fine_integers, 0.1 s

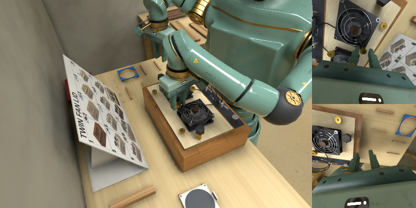R 371 -207 204, 0 0 -100, 5 -100 0, 28. L 485 -6 166, 0 0 -100, 99 -14 0, 28. Base. Camera 843 323 660, -44 -55 -71, -74 67 -6
37085,-20681,20381,-31368,-798,36,2845,48507,-566,16551,23743,20546,52,2758,0,0,0

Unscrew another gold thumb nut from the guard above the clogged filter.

37073,-20674,20387,-31369,-796,35,2845,48453,-573,16514,23827,20470,49,2758,-6,0,0
